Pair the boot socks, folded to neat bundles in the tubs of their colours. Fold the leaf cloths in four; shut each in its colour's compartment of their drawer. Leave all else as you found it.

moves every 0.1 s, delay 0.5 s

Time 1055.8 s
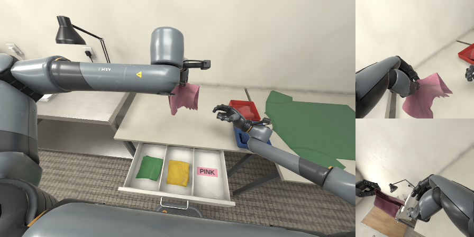C550 R548604345402483489489500599030t517524623i526570624m506570624r487540567e618578249 L505566352510598515489516402000t519456621i525441625m506445623r486457557e407534304 E506550

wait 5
R499500499500503500500
R498499499500506500500
R497498499500509499500
R495497499500511499500t500501500
R493497498500512499500
R491497499500512499500i500501500
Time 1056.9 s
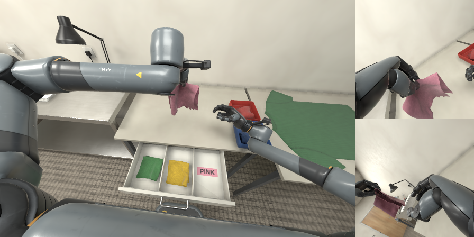C550 R548604345402483489489500599030t517524623i526570624m506570624r487540567e618578249 L505566352510598515489516402000t519456621i525441625m506445623r486457557e407534304 E506550

R490497499500513499500i500499500m500499500
R489497499500513499500
R488497500499513499500
R487497500499512499500i500501500
R485497500500512499500i500499500
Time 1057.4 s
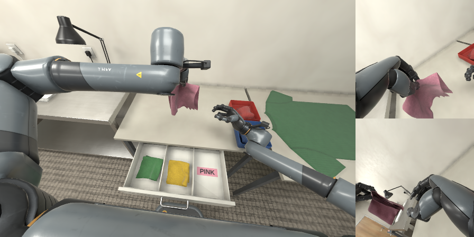C550 R546603345401484506506500600029t517524623i526570624m506570624r487540567e619582240 L505566352510598515489516402000t519456621i525441625m506445623r486457557e407534304 E506550

R483497501500513499500
R483497501500512499500i500499500
R485497501500510500500
R487497501500508500500
R491498502500506500500
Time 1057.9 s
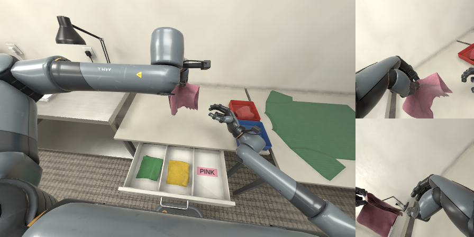C550 R540602346405487529529500596028t517524623i526569624m506569624r487540567e609598227 L505566352510598515489516402000t519456621i525441625m506445623r486457557e407534304 E506550

R495499501
hold
hold
hold
hold
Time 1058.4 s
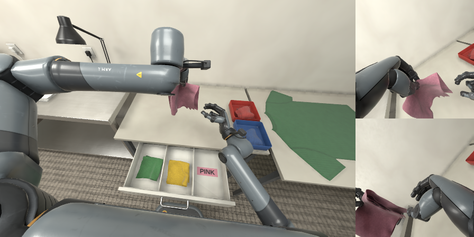C550 R533600347413488547547500588028t517524623i525568624m506569624r487540567e582616217 L505566352510598515489516402000t519456621i525441625m506445623r486457557e408534305 E506550

hold
hold
hold
R498500502
R496499504
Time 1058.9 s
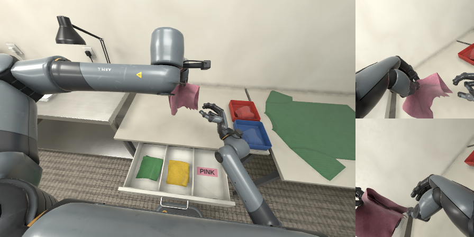C550 R531600347414488549549500587028t517524623i525568624m506569624r487540567e577617216 L505566352510598515489516402000t519456621i525441625m506445623r486457557e407534304 E506550

R493498505
R491498506
R490498507
R490498507
R491499506
R492499505
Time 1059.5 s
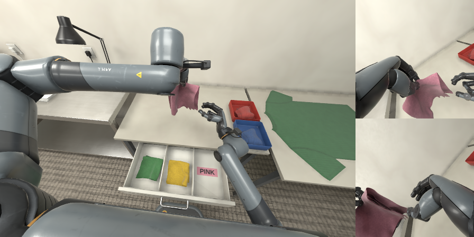C550 R530600349414488549549500587028t517524623i525568624m506569624r487540567e576617217 L505566352510598515489516402000t519456621i525441625m506445623r486457557e407534304 E506550

R494499504
R496499503
hold
R499500500
hold
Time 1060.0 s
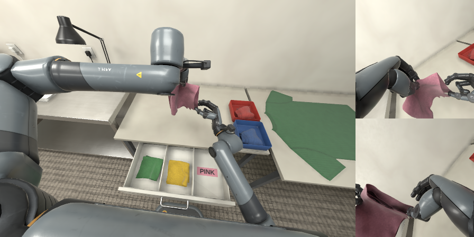C550 R525599352414488549549500587028t517524623i525568624m506569624r487540567e571619221 L505566352510598515489516402000t519456621i525441625m506445623r486457557e407534304 E506550

hold
hold
hold
R499500499t500501500i500499500m500499500
R498499497500501499500t500504500m500498500r500500499
R498499497t500502500r500499500
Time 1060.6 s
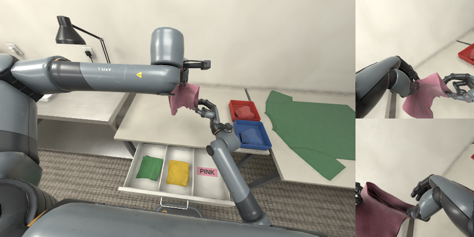C550 R523599353414488549549500587028t517524623i525568624m506569624r487540567e569620222 L505566352510598515489516402000t519456621i525441625m506445623r486457557e407534304 E506550

R498499497t500506500i499494500m500495500r500499500
R498499497t500504500i499491500m500495500
R498500498t499504500i500496500m500495500
R498500498t499504500i500495500m500495500r500501500
Rt500504500i500495500m500495500
Rt500504500m500495500
R500500499t500504500i500495500m500495500
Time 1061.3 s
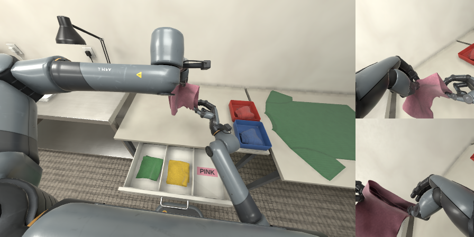C550 R523599352414489550550499587019t517529624i525565625m506565625r487540567e567620221 L505566352510598515489516402000t519456621i525441625m506445623r486457557e408534304 E506550

Rt500504500i500495500m500495500
Rt500504500i500495500m500495500
Rt500505500i499494499m500495500
Rt500505500i499494499m500495500
Rt500506500m500495500
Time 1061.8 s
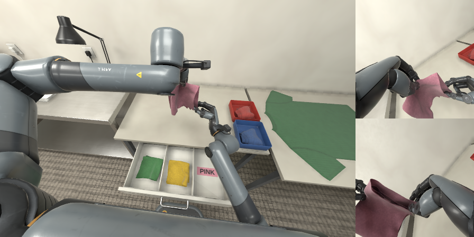C550 R522598351414489550550499587005t517535624i524556625m506557625r487540567e566620220 L505566352510598515489516402000t519456621i525441625m506445623r486457557e408534304 E506550

Rt501506498i500496499m500498499
Rt502514495i499492497m500494497r500500498
Rt503521492i499488495m500490494r500500497
Rt503524491i499487495m500489494
Rr500500497
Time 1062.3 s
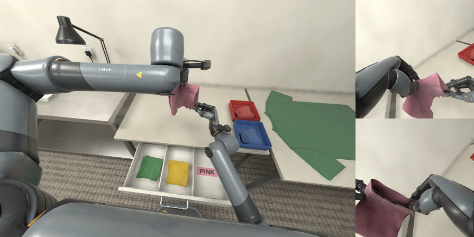C550 R522599351414489550550499587000t516538625i524552625m506551625r487541567e566620220 L505566352510598515489516402000t519456621i525441625m506445623r486457557e407534304 E506550

Rr500500497
Rm500491495r500500497
Rr500500497
hold
Rr500501497
hold
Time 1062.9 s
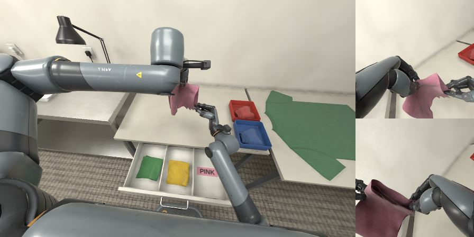C550 R522599351414489550550499587000t516539624i524551625m506548625r487541563e566620220 L505566352510598515489516402000t519456621i525441625m506445623r486457557e407534304 E506550

Rr500501498
Rr500501499
Rr500501499
hold
hold
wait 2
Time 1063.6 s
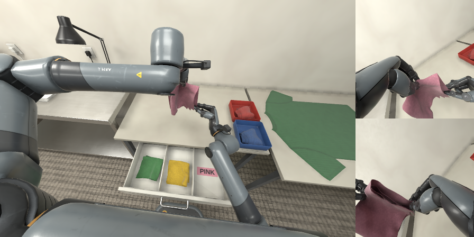C550 R522599351414489550550499587000t516539624i524551625m506548625r486542557e566620220 L505566352510598515489516402000t519456621i525441625m506445623r486457557e407534304 E506550

R502497499498499497500 L498500500500500498500
R505492498497497493500 L497501500500500495500
R508488497497495490500 L495502501500499493500
R510486497496494488500 L494503502499499492500
R510484498496494486500 L493503502499500492500
R509483498496494486500 L493504501500500492500
R507483498495494486500 L493504501500499492500
R506484499495494486500 L494504501499499492500
R505484500496493486500e541470523 L495504501499500491500
